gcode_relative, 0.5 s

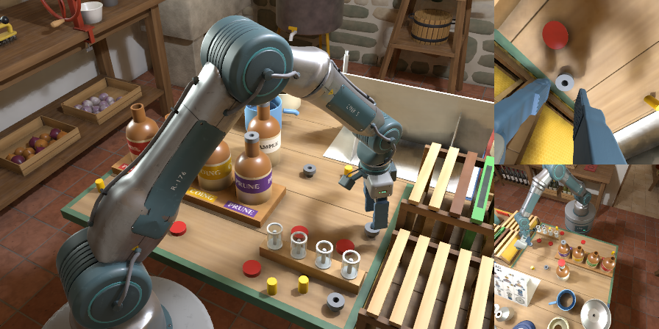R 400 -501 72, 12 -11 -99, 98 16 11, 43. Base. Camera -410 -293 829, 79 9 -61, 8 -100 -4

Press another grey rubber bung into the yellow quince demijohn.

G91 G1 X-0.9 Y0.6 Z-4.9
